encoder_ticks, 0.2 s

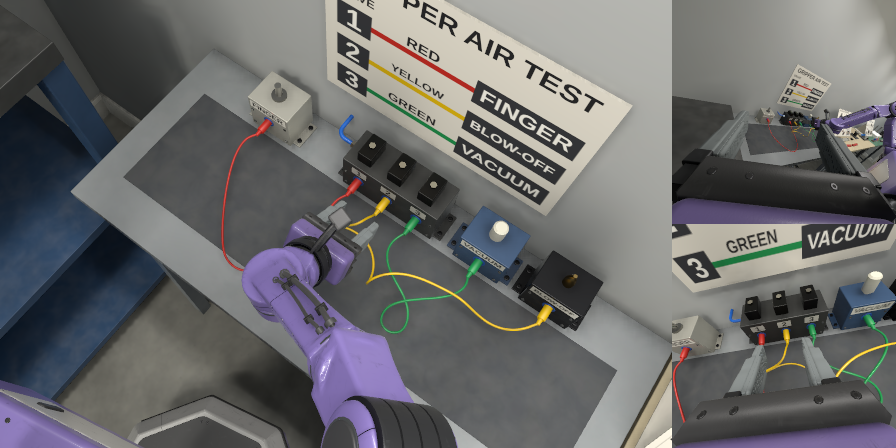R joints 149 18 31 127 41 61 110, 546 -162 132, 80 -17 -58, -21 -98 -1, 50. L joints 170 6 -77 114 146 -160 138, 322 459 366, 72 -69 -7, -64 -71 30, 94. Torso joints 723. Camera 206 -293 1010, 34 16 -93, 42 -91 0
3749,2256,2399,3499,2512,2741,3301,50,3984,2119,1174,3348,3705,230,3621,94,723

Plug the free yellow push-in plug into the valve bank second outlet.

3834,2274,2430,3560,2590,2761,3256,50,3982,2119,1174,3348,3706,231,3621,94,722
